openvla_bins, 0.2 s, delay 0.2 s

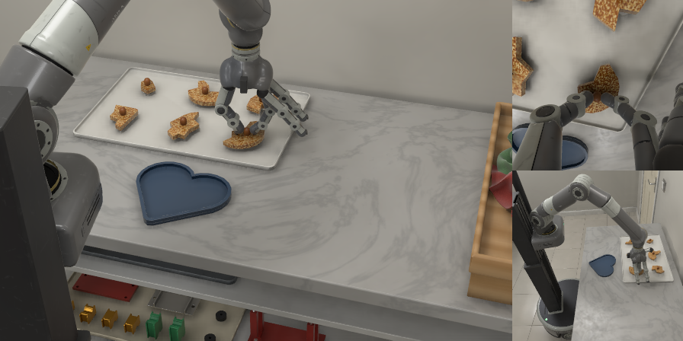R -19 -100 1852, 1 81 59, 100 4 -7, 11, tips 0 -19 176, 30 121 160, 0 15 177, -30 121 160. Base. Camera 1920, -2 -81 -59

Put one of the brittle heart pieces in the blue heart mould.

128 118 121 128 128 128 0 128 128 128 128 124 131 128 128 128 128 124 131 128 128 128
